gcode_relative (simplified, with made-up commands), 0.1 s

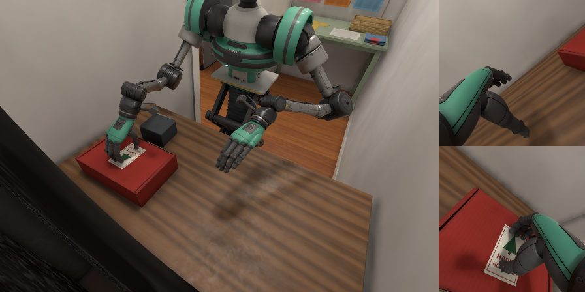R 613 -135 109, 0 0 -100, 100 1 0, 60, tips 15 9 124, 21 84 125, 4 84 125, -12 85 122, -27 87 109. L 500 223 185, 43 -6 -90, -89 14 -43, 96, tips 15 12 123, 21 -105 124, 4 -106 126, -13 -107 122, -28 -104 102. Base. Camera 912 417 694, -62 -36 -70, -53 85 4

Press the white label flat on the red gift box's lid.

T1 G91 G1 X-0.2 Y-0.1 Z-1.2 A-0.2 B-0.2 C0.0 S66.7
T1 M100 (thumb) 0.1 -3.9 0.0
T1 M100 (index) 0.0 3.9 0.0
T1 M100 (middle) 0.0 3.9 0.0
T1 M100 (ring) 0.0 3.9 0.0
T1 M100 (little) 0.0 2.0 -0.5
T2 G91 G1 X0.0 Y0.0 Z0.0 A0.0 B0.0 C0.0 S95.9
